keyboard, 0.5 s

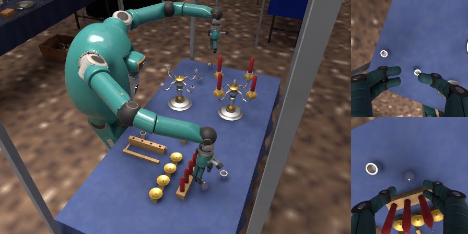R 106 1027 795, -1 100 0, -65 0 -76, 55, tips 0 -37 145, 12 36 147, -12 35 146. L 226 916 1669, 0 100 0, 1 0 -100, 30, tips 0 24 129, 12 -23 130, -12 -23 130. Base. Camera 1883, -1 66 75, 100 2 0

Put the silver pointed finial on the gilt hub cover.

R> d2 f9 s4 q1 L> x1
